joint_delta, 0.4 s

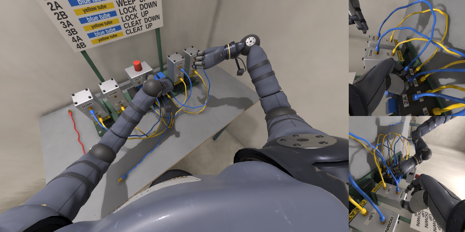R joints 31 48 -7 93 105 -76 -122, 584 -283 245, 78 37 -50, -43 90 0, 12, tips 15 28 124, 15 66 125, 7 44 75, -10 40 66, -21 39 60. L joints 40 -1 -51 91 11 -73 -20, 576 -97 108, 51 22 -84, -40 92 0, 0, tips 15 -36 124, 17 -55 125, 6 -45 62, -10 -43 56, -22 -42 51. Torso joints 754. Base. Camera 117 -20 600, 50 -16 -85, -30 -95 0

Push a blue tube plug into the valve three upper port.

R500499500499500500499499t501500500i500500500m500500500r500500500l500500500 L497498497501498498503500t504485495i501513494m500501501r500500500l500500500 B500500500
